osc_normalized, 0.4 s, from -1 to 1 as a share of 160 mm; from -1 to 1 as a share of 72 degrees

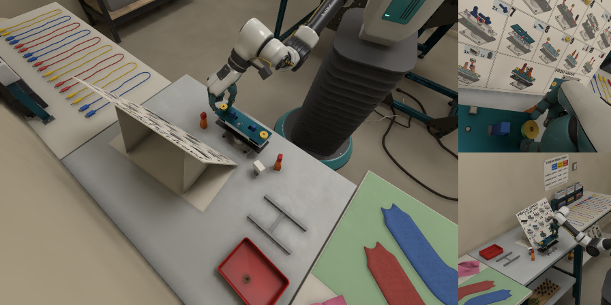R 621 -418 112, -2 3 -100, 75 -65 -3, 18, tips 13 23 125, 16 69 125, 6 44 74, -10 40 66, -21 39 59. Base. Camera 1043 -207 630, -46 -20 -87, -43 90 2

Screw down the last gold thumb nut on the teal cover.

[0.002, 0.004, 0.003, 0.010, -0.014, 0.649, 0.60, 0.006, 0.002, -0.001, -0.005, 0.005, 0.006, 0.000, 0.000, 0.000, 0.000, 0.000, 0.000, 0.000, 0.000, 0.000, 0.000, 0.000, 0.000]
